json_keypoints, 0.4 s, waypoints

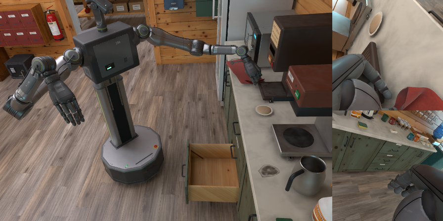R 568 -451 1267, 0 0 -100, 100 0 0, 114, tips 18 -13 147, 25 124 148, 5 125 149, -15 125 145, -33 123 122. L 720 757 922, 16 36 -92, -86 51 5, 7, tips 17 -38 148, 19 -74 149, 7 -52 88, -12 -48 79, -25 -47 71. Camera 1554 -623 1947, -64 44 -63, 63 77 -10
{"right": {"points": [568.2, -450.6, 1386.6, 500.8, -450.7, 1266.8, 635.0, -450.8, 1266.4], "thumb": [17.7, -12.6, 147.0], "index": [25.1, 124.1, 148.4], "middle": [4.7, 124.6, 149.1], "ring": [-14.9, 125.1, 144.7], "little": [-33.4, 122.9, 122.4]}, "left": {"points": [700.8, 713.7, 1032.2, 708.7, 764.1, 922.7, 731.8, 750.3, 921.3], "thumb": [17.5, -38.0, 147.7], "index": [18.6, -73.6, 149.3], "middle": [7.0, -52.1, 88.2], "ring": [-11.6, -47.8, 78.6], "little": [-25.2, -46.9, 71.1]}}

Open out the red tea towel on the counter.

{"right": {"points": [568.3, -450.6, 1386.6, 501.0, -450.7, 1266.7, 635.2, -450.8, 1266.4]}, "left": {"points": [697.7, 692.2, 1059.7, 712.1, 740.2, 949.9, 734.9, 725.4, 949.8], "thumb": [17.5, -38.2, 147.7], "index": [18.1, -73.8, 149.5], "middle": [6.9, -52.1, 88.4], "ring": [-11.7, -48.5, 78.0], "little": [-25.3, -47.0, 70.5]}}
